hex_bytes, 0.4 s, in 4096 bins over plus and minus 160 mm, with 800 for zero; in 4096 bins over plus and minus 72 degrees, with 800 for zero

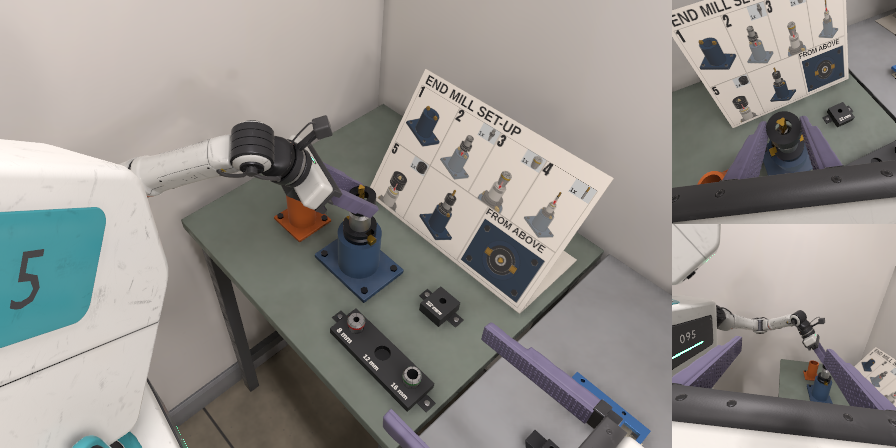R 102 500 230, -65 7 76, 76 1 65, 128. L 39 719 672, 63 72 28, 40 0 -91, 50. Camera 918, -1 76 65, 100 1 0

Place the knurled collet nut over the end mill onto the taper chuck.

8008008008008008000007F980180B800800800B0D
